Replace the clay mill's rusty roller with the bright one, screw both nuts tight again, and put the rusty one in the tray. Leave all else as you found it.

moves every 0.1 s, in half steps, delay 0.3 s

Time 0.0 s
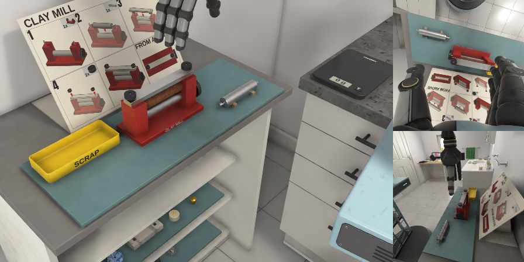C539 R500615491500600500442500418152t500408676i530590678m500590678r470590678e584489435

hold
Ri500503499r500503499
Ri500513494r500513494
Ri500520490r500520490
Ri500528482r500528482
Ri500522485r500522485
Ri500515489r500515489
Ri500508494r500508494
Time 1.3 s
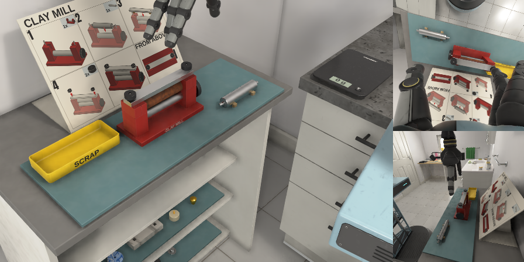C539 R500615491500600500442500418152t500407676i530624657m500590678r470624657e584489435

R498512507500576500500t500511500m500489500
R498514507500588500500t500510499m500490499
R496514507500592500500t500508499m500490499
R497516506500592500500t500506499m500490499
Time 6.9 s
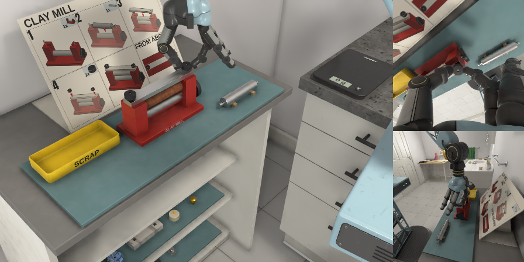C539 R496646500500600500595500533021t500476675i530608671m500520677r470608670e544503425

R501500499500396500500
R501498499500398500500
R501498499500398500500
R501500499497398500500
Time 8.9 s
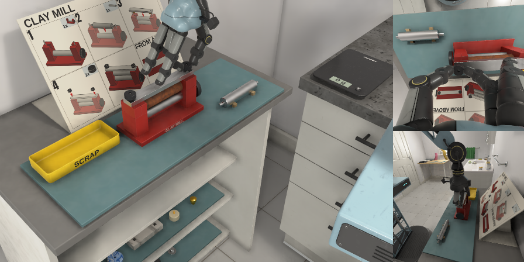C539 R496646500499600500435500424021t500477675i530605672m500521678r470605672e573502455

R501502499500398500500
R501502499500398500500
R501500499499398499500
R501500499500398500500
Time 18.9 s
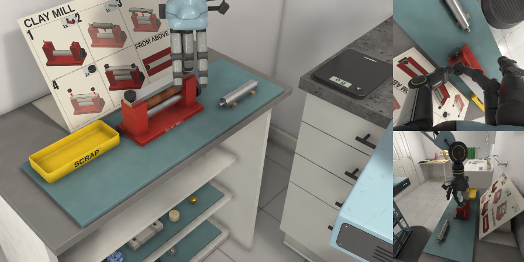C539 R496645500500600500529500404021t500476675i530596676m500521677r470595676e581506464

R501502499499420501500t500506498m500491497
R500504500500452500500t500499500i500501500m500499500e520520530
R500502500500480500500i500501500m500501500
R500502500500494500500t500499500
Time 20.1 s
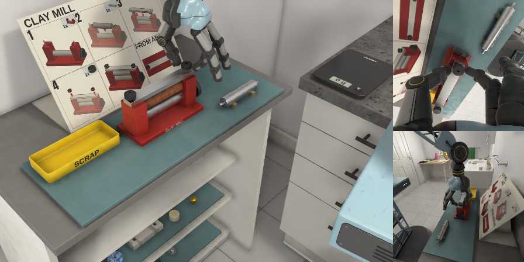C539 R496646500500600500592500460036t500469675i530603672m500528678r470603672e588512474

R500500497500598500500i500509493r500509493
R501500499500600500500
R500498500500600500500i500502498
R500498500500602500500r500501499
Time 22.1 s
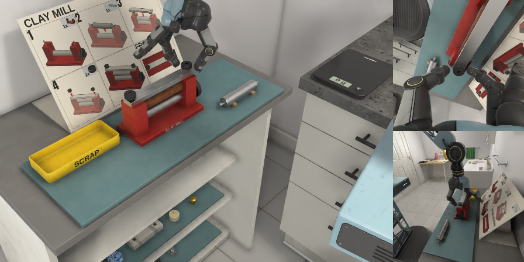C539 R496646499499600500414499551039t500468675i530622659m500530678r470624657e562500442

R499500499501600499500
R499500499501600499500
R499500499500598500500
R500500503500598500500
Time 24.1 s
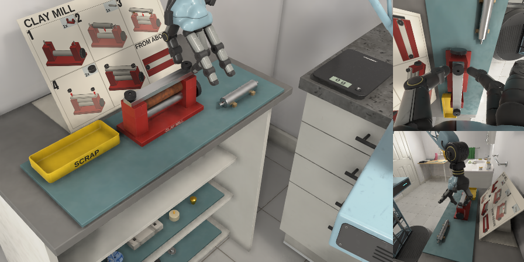C539 R496646500499600500558500419038t500468675i530622659m500529678r470624657e532509413

R500500500500500500500t500504500m500495500
Rt500504500m500495500
Rt500504500m500501500
R500500500500490500500t500502499m500495498r500499501
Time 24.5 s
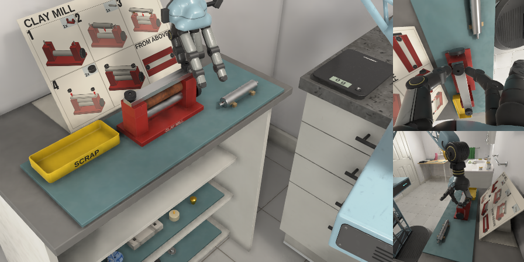C539 R496646500500600499551499414027t500473675i530621660m500523678r470624657e531510412

R500500500500456500500t500507497i500499500m500487495r500495504
R501500499500420500500t500511496i500495504m500479492r500493506
R501498501500402500500t500512496i500493506r500492506
R500500500500398500500t500512496i500494505r500492506
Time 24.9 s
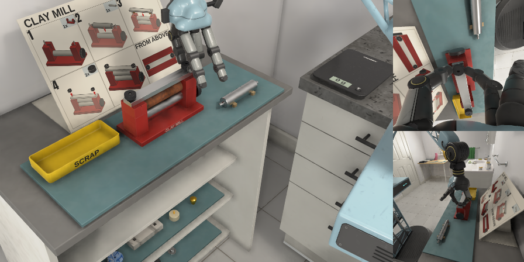C539 R496646500500600500555500416024t500475675i530621660m500522678r470624657e532509413

R497500500500396500500i500495503r500492506
R500500500500396500500i500496503r500492505
R500498500500396500500i500498501r500492505
R499500499499398501500i500501499r500492505
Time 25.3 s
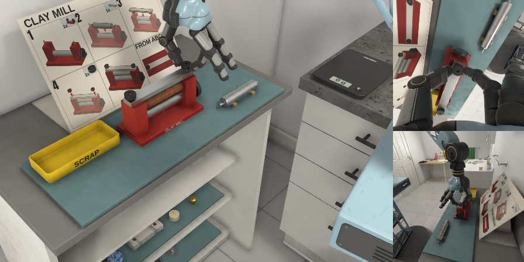C539 R496646500501600500596499471021t500475675i530612667m500520677r470615664e539505419

R499500499499400501500r500492505
R500498497499400501500i500497502r500492504
R500498497500400500500i500495503r500492504
R500500497500400500500r500493504
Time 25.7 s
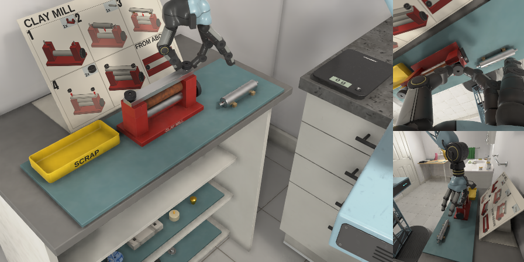C539 R496646500501600500590500543021t500476675i530608670m500520677r470606670e545503426

R500500497500402500500
R500500497499402501500
R500500497499400501500i500498501
R501500499500400500500
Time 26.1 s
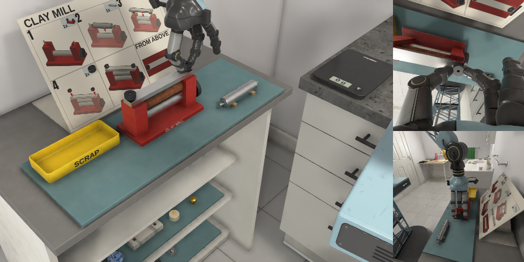C539 R496646500501600501540499592021t500476675i530603673m500521677r470597675e551501431

R501500499499400499500
R500500497499402499500
R501500499497402500500i500498501m500480492
R501498499499400501500
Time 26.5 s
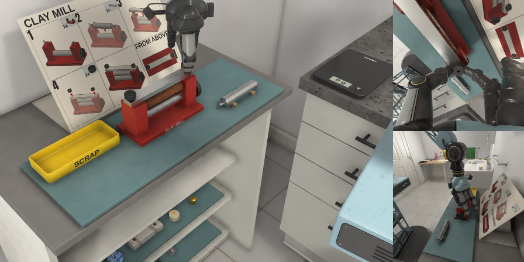C539 R496646500500600501471499596021t500476675i530602674m500521677r470595677e557500437

R501500499500400500500
R501500499500400500500
R501500499499402499500
R501500499499402499500
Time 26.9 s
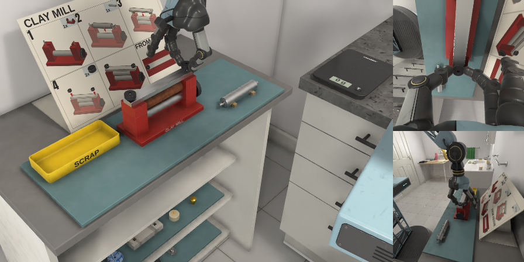C539 R496646500500600500415499553021t500476675i530600674m500521677r470595677e562500443

R501500499500400500500
R501500499500400500500
R501500499500400500500
R501500499500400500500
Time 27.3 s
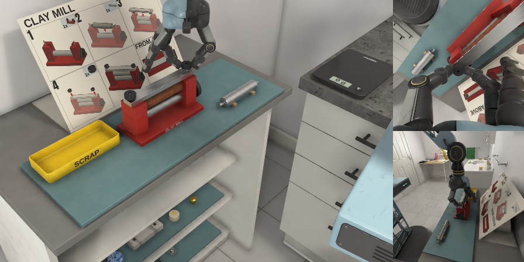C539 R496646500500600500401500485021t500476675i530600674m500521677r470595677e567501449

R503500500500400500500
R503500500500402500500
R501500501499402499500
R500500500499398499500
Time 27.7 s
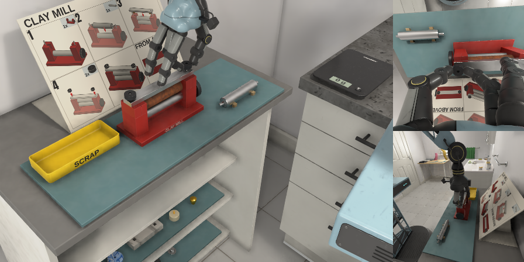C539 R496646500500600500435500424021t500476675i530600674m500521677r470595677e573502455

R500500500500396500500
R501500499500396500500
R501500499500398500500
R500500500499398501500
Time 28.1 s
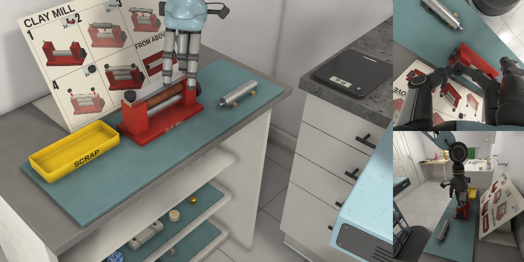C539 R496646500500600500502500400021t500476675i530600674m500520677r470595677e578505462

R500500500499398501500
R500502500500408500500t500509497i500499500m500487495
R500502500500436500500t500502499m500496499e526520533
R499500499500466500500t500499500i500501500m500501500
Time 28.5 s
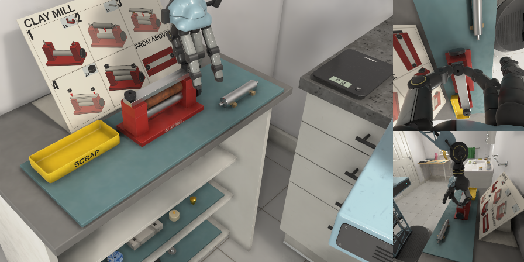C539 R496646500500600499568500427021t500476675i530600674m500520677r470595677e585509469

Ri500501500e512510516
R499500499500496500500t500499500
Rt500499500m500500499
Rt500496500m500503500
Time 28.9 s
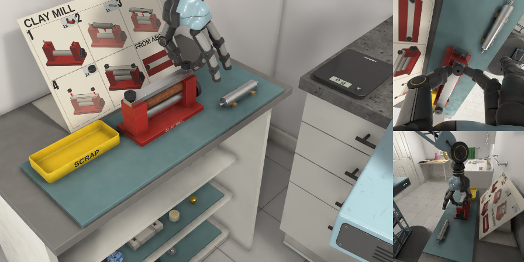C539 R496646500500600500592500460024t500474675i530600674m500522678r470595677e588512474

Rt500493500i500509494m500507500r500511494
Ri500516489m500508501r500517491
R500500500500502500500t500497501i500518488m500505501r500517490
R500500500500530500500i500515489r500516489
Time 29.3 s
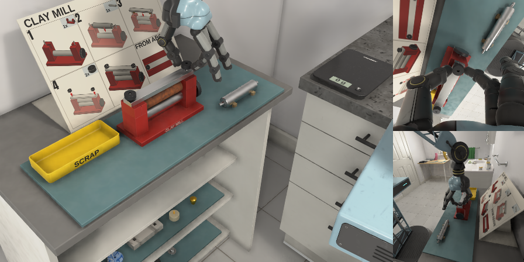C539 R496646500500600500592500461028t500472675i530600675m500524677r470595676e589512475

R500500500500568500500i500510492r500512491
R500500500500594500500i500506495r500511491
R500500500500600500500r500507494
R501500501500600500500i500502498
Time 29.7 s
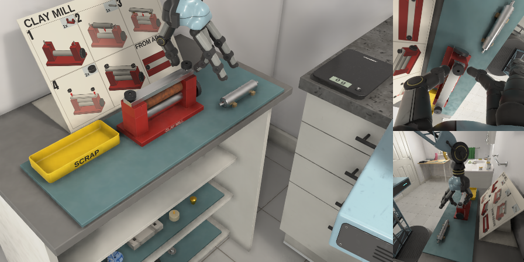C539 R496646500500600500586499448039t500468676i530619662m500530678r470615665e587510472

R500498500500600500500
R501498499500602500500r500501499
R500498500500602500500i500503497
R500498500501600499500
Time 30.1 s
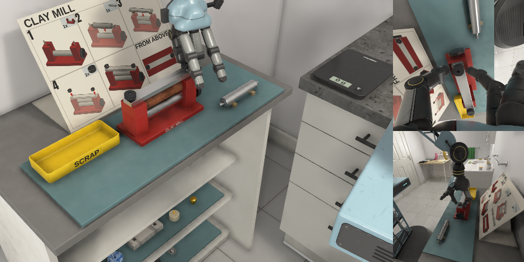C539 R496646500500600499531499405039t500468676i530624658m500530678r470624658e581506465

R500498500501600499500
R500500500500600500500i500505496
R500500500500600500500
R500500500500600500500i500503497
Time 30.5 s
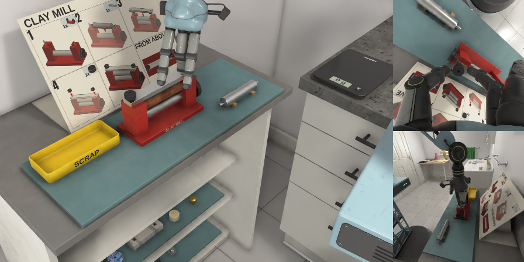C539 R496646500500600500460500408039t500468676i530622660m500530678r470624657e575503457

R499500499500600500500
R500498500500600500500
R500498500500600500500
R500500500500600500500i500499501
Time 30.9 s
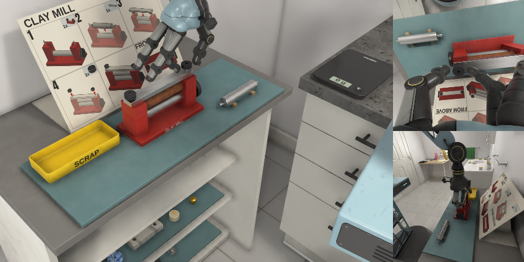C539 R496646499499600500409500458039t500468676i530625656m500530678r470624657e569501451

R499500499500600500500
R500500500500600500500
R501500499500600500500
R501500499500600500500
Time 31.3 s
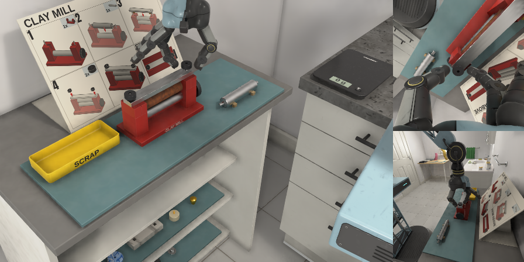C539 R496646500499600500404499528039t500468676i530625657m500530678r470624657e564500445

R501500499500600500500
R500500500499600499500
R500500500499600499500
R499500501501600499500
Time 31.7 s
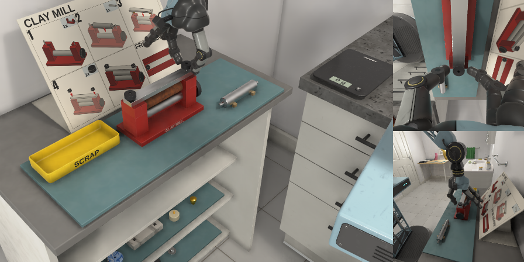C539 R496646499499600500446499584039t500468676i530624657m500530678r470624657e558500439

R500500500501600499500
R499500499500600500500
R500500500500600500500
R500500500501600499500
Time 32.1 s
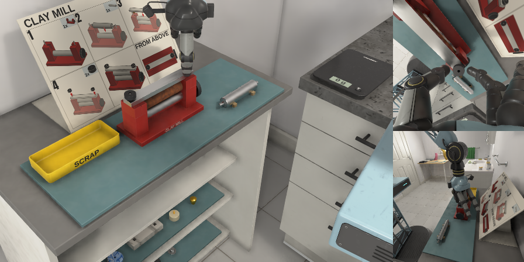C539 R496646500500600500516500599039t500468676i530624657m500530678r470624657e552501433

R499500499501600499500
R500500500500600500500
R501500501500600500500
R503500500500584500500t500504500m500496500
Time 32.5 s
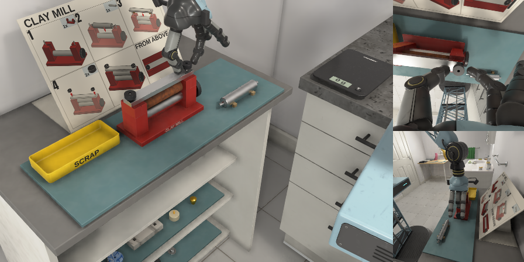C539 R496646500500600500577500564039t500468676i530624657m500530678r470624657e546502427

R499498499501552499500t500506500m500494500
R500500500501524499500
Rt500506500m500494500
Rt500506500m500494500
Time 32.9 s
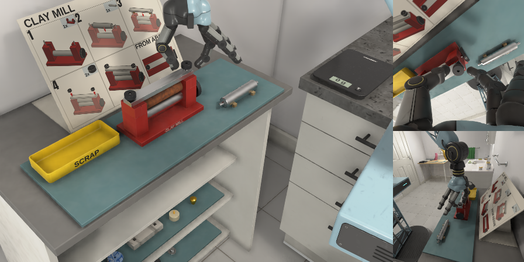C539 R496646499500600500600500505036t500469676i530624657m500528678r470624657e542504422

Rt500506500m500494500
Rt500502499m500496498
R500500500500478500500t500507497i500496504m500488495r500496504
R500500500500440500500t500512495i500493506m500481492r500493506
